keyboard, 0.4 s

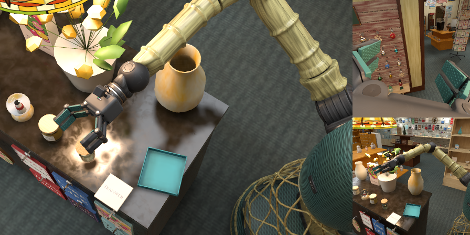R -200 1069 419, -67 8 -74, -66 38 64, 112. Camera 1541, 6 91 41, 100 -7 0

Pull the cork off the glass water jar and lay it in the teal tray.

> a43 f139 w46 i15 e15 l14
